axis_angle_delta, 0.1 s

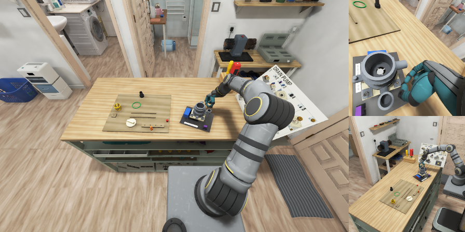R 525 -54 96, -41 14 -90, 89 28 -36, 0, tips 15 29 90, 16 45 92, 6 37 58. Base. Head 0 53. Camera 14 158 676, 60 0 -80, 0 -100 0

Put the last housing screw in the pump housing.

position: -0.1 0.3 -0.7; gripper: 0.0; thumb: 0.0 0.2 -0.1; index: 0.0 -0.2 -0.1; middle: 0.0 0.0 0.0
base: 0.0 0.0 0.0
head: 0.1 0.0
